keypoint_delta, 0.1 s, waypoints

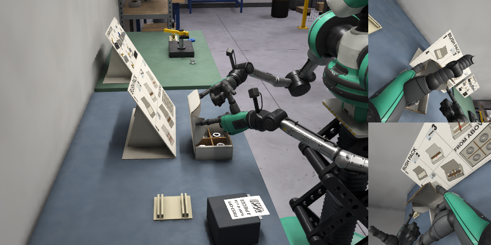R 122 540 1213, -7 8 -99, -90 44 10, 88, tips 15 -12 123, 29 146 93, 5 36 72, -10 40 66, -22 39 60. L 129 542 1124, -20 7 98, 87 -44 21, 57, tips 123 -19 41, 29 -146 94, 6 -36 72, -9 -33 67, -20 -34 62. Base. Camera 717, 0 47 89, 100 1 0

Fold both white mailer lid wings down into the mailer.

R500500497496501502504497500t500500500i499497503m500500501r500500500l500500500 L501499503496502499504497501t500500499i498503503m500501500r501501500l500500501 B500500500
